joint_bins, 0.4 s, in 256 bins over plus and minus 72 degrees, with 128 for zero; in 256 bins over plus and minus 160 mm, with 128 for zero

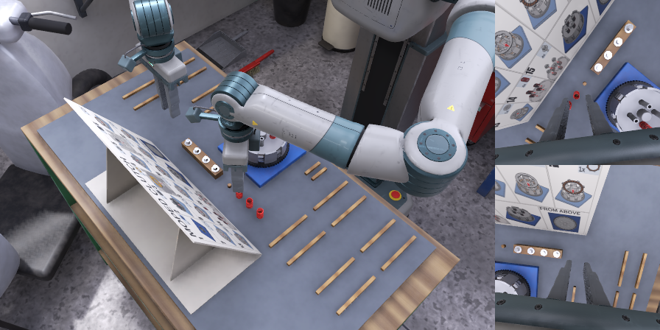R joints 83 35 -83 100 -96 94 -114, 615 -165 111, 0 0 -100, -2 -100 0, 26. L joints 80 25 -83 96 81 -93 25, 616 89 81, 0 0 -100, -71 -71 0, 36. Torso joints 730. Camera 976 531 909, -39 -45 -81, -75 66 -1

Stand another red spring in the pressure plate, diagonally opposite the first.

128 128 128 128 128 128 128 51 128 128 126 128 128 130 128 71 128
